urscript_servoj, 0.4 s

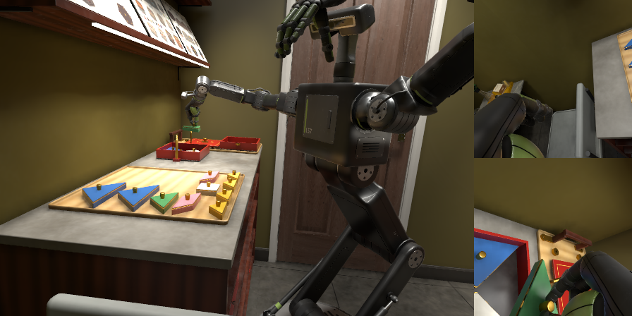R joints 102 95 -89 86 49 -91 48, 322 -713 1028, -23 -11 -97, 39 -92 1, 1, tips 15 36 124, 16 60 125, 7 45 63, -10 42 56, -22 42 51. L joints 7 130 38 112 122 -78 43, 342 253 1275, 0 0 -100, -100 0 0, 96, tips 15 12 123, 21 -106 124, 4 -106 125, -13 -107 122, -28 -104 102. Torso joints 400. Base. Camera 705 789 1196, -38 -90 -22, -93 38 4
servoj([1.7777, 1.6537, -1.5543, 1.5035, 0.8634, -1.5958, 0.8454]) # right
rq_move(253) # right
set_thumb([0.015, 0.036, 0.124]) # right
set_index([0.016, 0.060, 0.125]) # right
set_middle([0.007, 0.045, 0.063]) # right
set_ring([-0.010, 0.042, 0.056]) # right
set_little([-0.022, 0.042, 0.051]) # right
servoj([0.1227, 2.2755, 0.6677, 1.9629, 2.1369, -1.3699, 0.7438]) # left
rq_move(0) # left
set_thumb([0.015, 0.012, 0.123]) # left
set_index([0.021, -0.106, 0.124]) # left
set_middle([0.004, -0.106, 0.125]) # left
set_ring([-0.013, -0.107, 0.122]) # left
set_little([-0.028, -0.104, 0.102]) # left
set_torso([0.400])
set_base([0.000, 0.000, 0.0000])

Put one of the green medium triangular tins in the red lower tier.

servoj([1.8341, 1.7451, -1.7637, 1.5330, 0.8364, -1.5244, 1.0028]) # right
rq_move(255) # right
set_thumb([0.016, 0.049, 0.119]) # right
set_index([0.018, 0.048, 0.122]) # right
set_ring([-0.010, 0.041, 0.057]) # right
set_little([-0.021, 0.042, 0.051]) # right
servoj([0.1238, 2.2721, 0.6653, 1.9691, 2.1335, -1.3674, 0.7464]) # left
set_torso([0.402])
set_base([0.000, 0.000, 0.0003])
